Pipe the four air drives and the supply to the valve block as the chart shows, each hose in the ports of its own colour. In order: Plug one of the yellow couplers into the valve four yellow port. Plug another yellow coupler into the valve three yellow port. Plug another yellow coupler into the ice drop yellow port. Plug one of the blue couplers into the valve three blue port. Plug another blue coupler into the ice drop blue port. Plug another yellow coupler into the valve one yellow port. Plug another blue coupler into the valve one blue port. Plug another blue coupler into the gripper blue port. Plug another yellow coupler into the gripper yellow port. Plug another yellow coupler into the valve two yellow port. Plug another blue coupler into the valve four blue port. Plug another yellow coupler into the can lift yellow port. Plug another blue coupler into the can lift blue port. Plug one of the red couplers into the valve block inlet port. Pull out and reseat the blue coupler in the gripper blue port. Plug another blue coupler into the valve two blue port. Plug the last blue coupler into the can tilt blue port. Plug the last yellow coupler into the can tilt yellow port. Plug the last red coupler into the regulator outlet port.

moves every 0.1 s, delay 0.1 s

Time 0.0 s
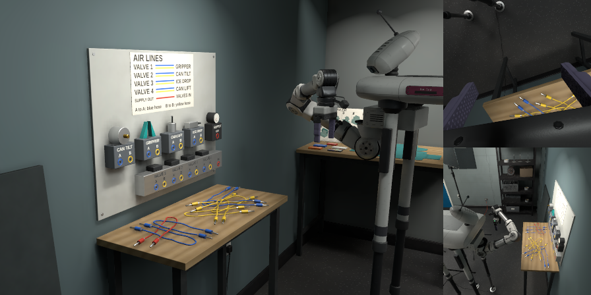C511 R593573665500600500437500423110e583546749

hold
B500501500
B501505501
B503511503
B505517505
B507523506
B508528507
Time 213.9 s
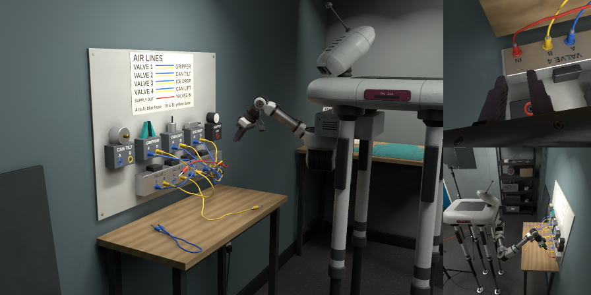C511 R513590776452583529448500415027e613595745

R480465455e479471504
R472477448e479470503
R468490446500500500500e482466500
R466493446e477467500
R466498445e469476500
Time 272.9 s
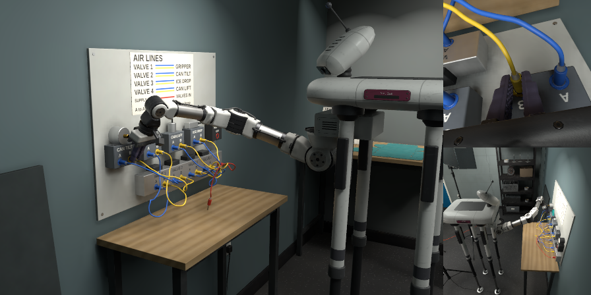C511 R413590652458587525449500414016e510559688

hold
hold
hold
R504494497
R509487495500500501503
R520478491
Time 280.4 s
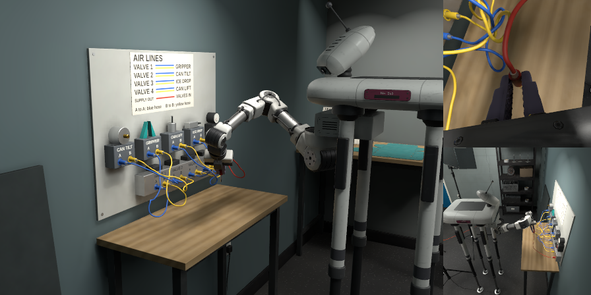C511 R495610694510576564598501483014e546542722

R523455509479524507500e551495521
R521460515480525509500e552500520
R520465519481525510500e553504518
R518470524482525512500
R517475530484525513500
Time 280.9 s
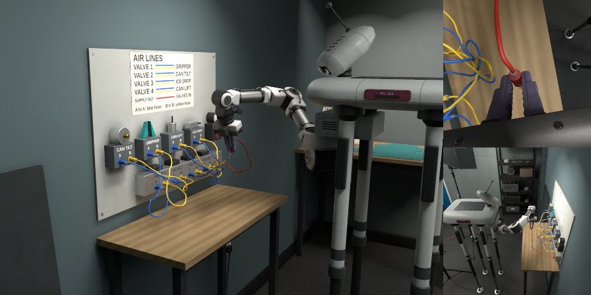C511 R506588699517595526583501444014e572541732

R515479535486525514500
R514483538487525515500e553518510
R513485539488525516500e553518506
R512486540490526517500e551519503
R511489542492526518500e548520500
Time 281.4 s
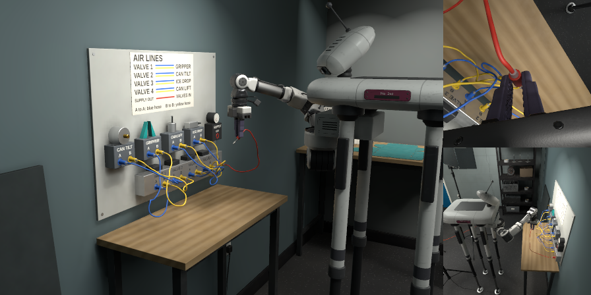C511 R514577716496600498552500415014e599549739

R510492543494526518500e546521498
R508496546496527518500e542521496
R507499548498527517500e538521495
R505504551499527516500e534520494
R503507553501528516500e530518493
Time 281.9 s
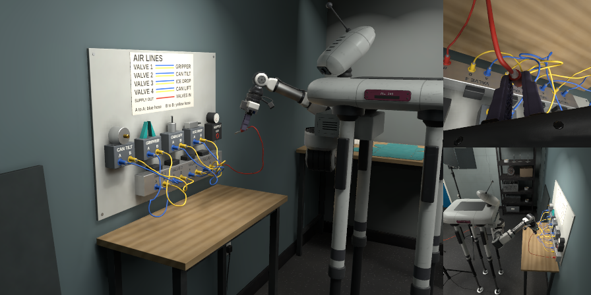C511 R519574738465593497508500400014e621559738

R501512555503529516500e526517493
R498516554504528515500e522517494
R493521548505525513500e514515497
R488526541505521511500e506513500
R478528532504514508500e494511506
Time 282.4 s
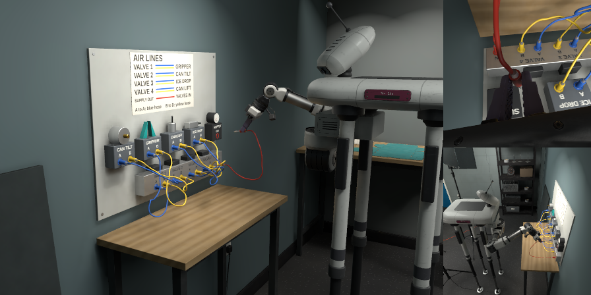C511 R519580765446581522462500408014e632568735

R471526526503508505500
R472518518502504502500
R479511512
R489504505
hold
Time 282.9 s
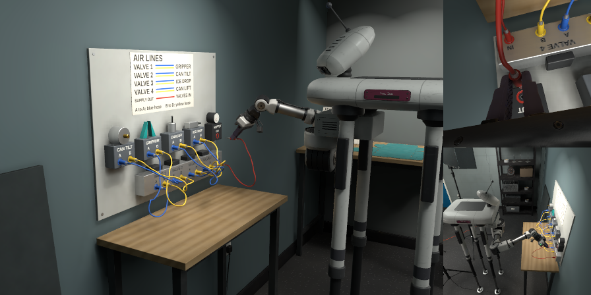C511 R508590777444575534448500414014e626572739

hold
hold
hold
R493496508501500501500
R486493515
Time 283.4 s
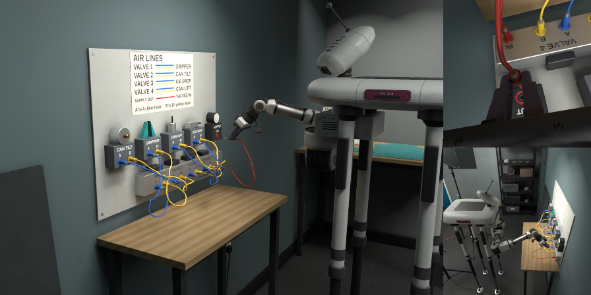C511 R507591777444575534449500414014e625572740

R484494515e485495505
R487498510
R490499506
R492499505500500501500
R492500504
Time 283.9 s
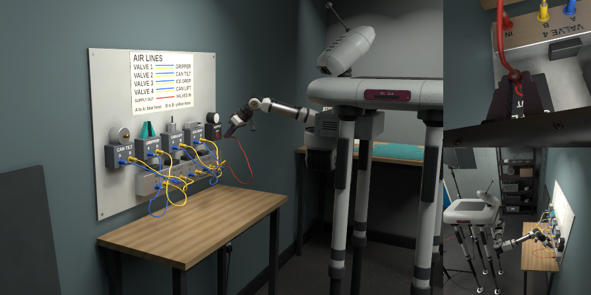C511 R501589783443575534449500414014e618571742

R491500505
R489500506
R488500507
R492500505
hold
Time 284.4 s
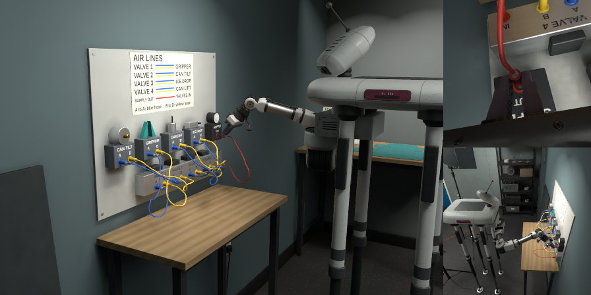C511 R496589786443574534449500414014e613571743

hold
hold
R495500503
R491500506
R488500507
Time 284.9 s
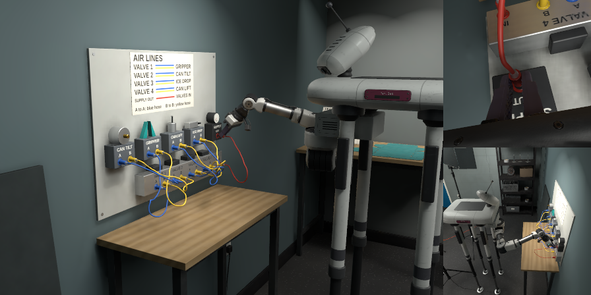C511 R495589786443575534449500414014e612571744

R486500509e489497502
R486500509
hold
hold
hold
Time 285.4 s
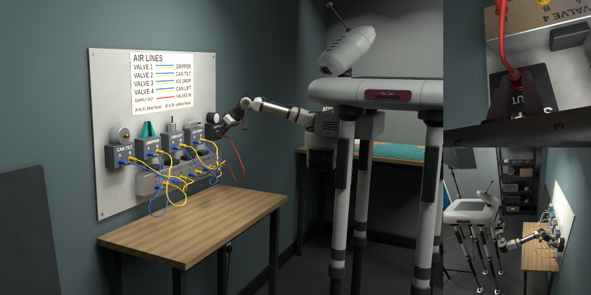C511 R492589788444575533448500414014e609570744

R497499502
R500499500502500502513
hold
hold
R500499499
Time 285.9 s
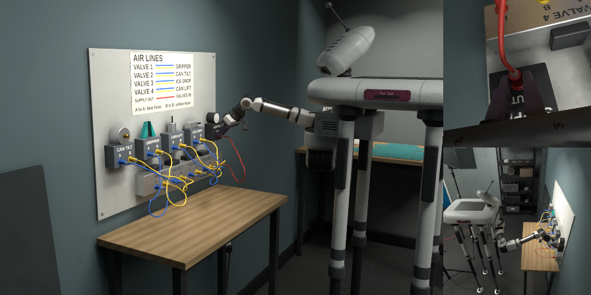C511 R492589788443574535448500414023e609570744

R501500499
hold
hold
hold
hold
R504494498
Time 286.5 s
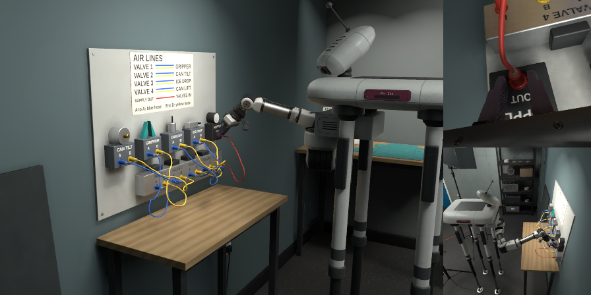C511 R493589788442574535448500414027e610570744

R509487495
R520478488
R530472482e526487489
R542472476e538488484
R549476471e543492481
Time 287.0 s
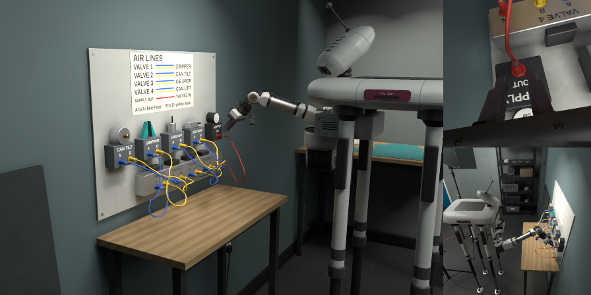C511 R501580782442574535448500414027e616568742

R554483468e548499478
R555489467e549504475
R555492467e549508472
R555493467e546510470
R552494469e542513470
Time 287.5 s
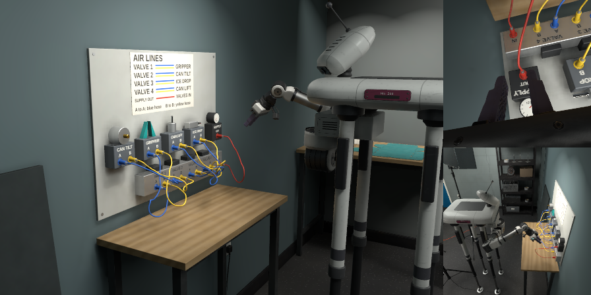C511 R528572766442574535448500414027e640567730

R547495472e536512471
R535496479
R523497486
R511499494
R504501498
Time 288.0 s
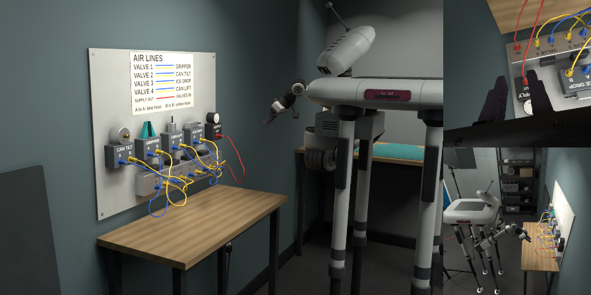C511 R546570755442574535449500414027e656573718

hold
hold
hold
hold
hold
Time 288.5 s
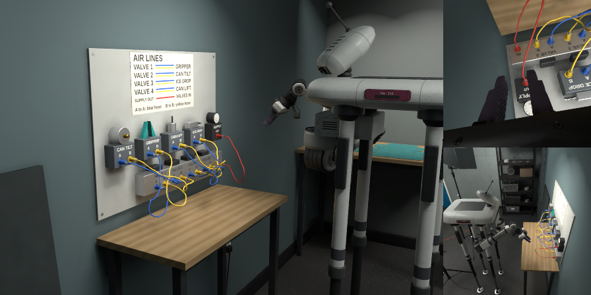C511 R547570755442574535449500414027e656573717

hold
hold
hold
hold
hold
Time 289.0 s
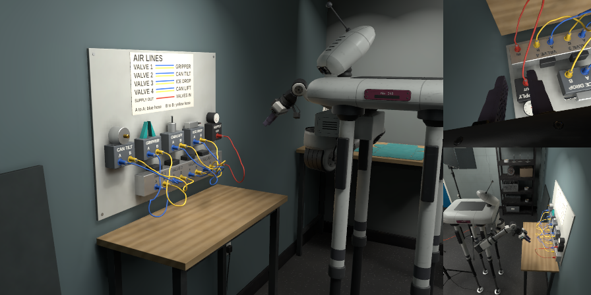C511 R547570755442574535449500414027e656573717

done
